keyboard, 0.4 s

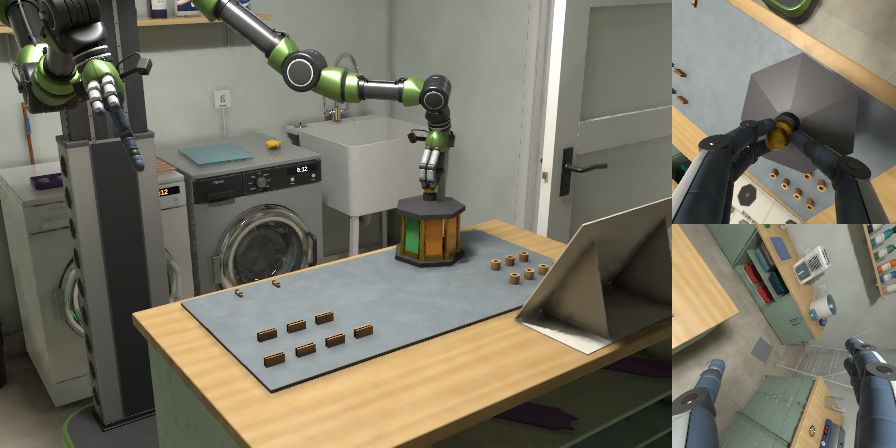R -332 225 1095, 40 59 -70, -6 -74 -67, 126, tips 0 -75 146, 12 74 147, -12 74 147. L 241 515 1818, -17 94 -28, 48 33 81, 15, tips 0 15 145, 12 -17 147, -12 -16 147. Base. Camera 1573, -1 32 95, 100 2 0

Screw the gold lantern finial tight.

L> d3 s3 e25 x15
